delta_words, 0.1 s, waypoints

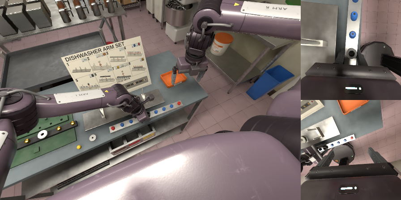R 163 455 392, 0 100 0, 99 0 14, 110. L -17 670 313, 35 93 14, 39 0 -92, 36. Base. Camera 1478, 0 85 53, 100 0 0

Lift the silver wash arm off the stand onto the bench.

R right 0 ccw 1 L right 0 tipaway 0 open 15 B500500500
